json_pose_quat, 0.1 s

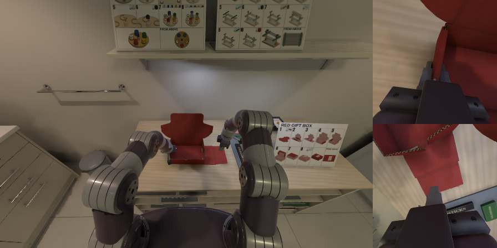R 511 -237 104, 2 6 -100, 98 -22 1, 0. L 547 112 25, 44 -1 -90, -2 -100 0, 18. Base. Camera 24 -1 801, 72 0 -69, -1 -100 0
{"right": {"position": [0.511, -0.237, 0.104], "rotation": [0.014, -0.780, -0.625, -0.027], "gripper": 0.000}, "left": {"position": [0.547, 0.112, 0.025], "rotation": [0.002, 0.974, -0.009, 0.227], "gripper": 0.018}, "base": [0.000, 0.000, 0.000]}

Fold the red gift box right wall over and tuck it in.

{"right": {"position": [0.529, -0.283, 0.091], "rotation": [0.015, -0.806, -0.591, -0.040]}, "left": {"position": [0.548, 0.113, 0.018], "rotation": [0.001, 0.972, -0.009, 0.235]}}
